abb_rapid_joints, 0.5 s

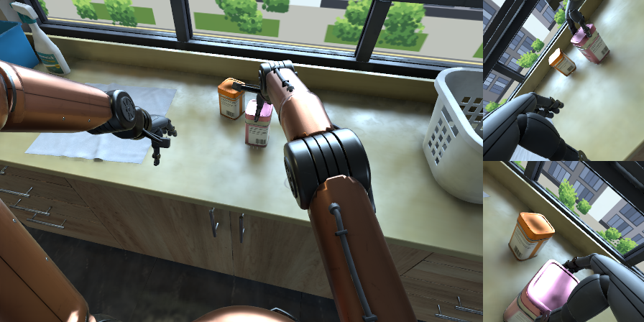R joints -35 73 -32 44 8 35 27, 691 107 976, 2 21 -98, 100 -3 2, 77, tips 12 -4 104, 20 85 105, 5 86 105, -8 36 46. L joints -7 9 -26 121 -7 10 -17, 456 302 1008, 0 0 -100, -100 0 0, 81, tips 13 10 103, 18 -89 104, 3 -89 105, -11 -90 102. Torso joints 97. Camera 56 17 1483, 63 15 -76, 22 -97 0
T_ROB_R: MoveAbsJ [-34.8,73.2,-32.1,43.9,7.7,35.1,26.6], vmax, fine, tool0;
T_ROB_R: g_MoveTo 76.8;
T_ROB_R: Set_thumb [12.4,-3.9,104.1];
T_ROB_R: Set_index [19.9,85.4,105.1];
T_ROB_R: Set_middle [5.1,85.5,105.2];
T_ROB_R: Set_ring [-8.3,36.5,46.4];
T_ROB_L: MoveAbsJ [-7.2,9.0,-25.7,121.1,-7.4,9.7,-16.7], vmax, fine, tool0;
T_ROB_L: g_MoveTo 80.6;
T_ROB_L: Set_thumb [12.6,10.3,103.3];
T_ROB_L: Set_index [17.8,-89.0,104.3];
T_ROB_L: Set_middle [3.4,-89.5,105.3];
T_ROB_L: Set_ring [-10.6,-90.1,102.1];
Set_torso [96.8];

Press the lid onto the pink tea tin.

T_ROB_R: MoveAbsJ [-34.8,72.7,-32.2,42.2,7.5,37.2,26.7], vmax, fine, tool0;
T_ROB_R: g_MoveTo 61.5;
T_ROB_R: Set_thumb [13.3,13.8,105.1];
T_ROB_R: Set_index [19.1,74.8,107.2];
T_ROB_R: Set_middle [5.1,77.0,105.4];
T_ROB_R: Set_ring [-8.3,36.5,46.3];
